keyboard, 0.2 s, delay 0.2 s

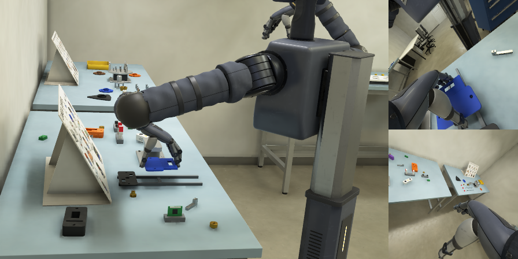R 346 197 2171, 0 100 0, -79 0 61, 96, tips 15 -12 123, 21 106 124, 4 106 125, -13 107 122, -28 104 102. L -65 575 1647, 3 100 1, -98 3 -20, 96, tips 16 11 123, 21 -102 125, 4 -102 126, -13 -102 122, -28 -96 107. Base. Camera 1490, 2 27 96, 100 -8 0

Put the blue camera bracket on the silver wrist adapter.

L> a1 r41 w17 x12 thumb -1 0 0 ring 0 -1 0
